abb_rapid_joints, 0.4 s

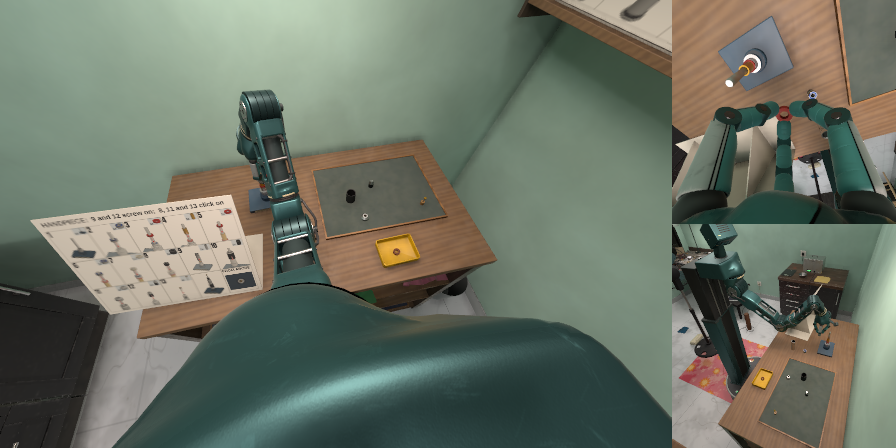R joints 5 48 96 21 -107 161, 605 -6 1001, 0 0 -100, -89 -45 0, 15, tips 0 -16 152, 14 8 152, -14 8 152. Torso joints 614. Base. Camera 97 -25 1494, 48 -19 -86, -36 -93 0
MoveAbsJ [4.8,47.7,95.5,20.8,-106.5,161.1], vmax, fine, tool0;
g_MoveTo 15.3;
Set_thumb [0.0,-15.7,151.6];
Set_index [14.1,8.1,151.6];
Set_middle [-13.7,7.9,152.1];
Set_torso [613.7];
Set_base [0.0,0.0,0.0];

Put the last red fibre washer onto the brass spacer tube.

MoveAbsJ [1.6,57.6,76.5,20.0,-98.0,157.4], vmax, fine, tool0;
g_MoveTo 0.3;
Set_thumb [0.0,-7.0,147.6];
Set_index [2.2,0.8,145.5];
Set_middle [-0.5,0.4,144.8];
Set_base [0.0,0.1,0.0];
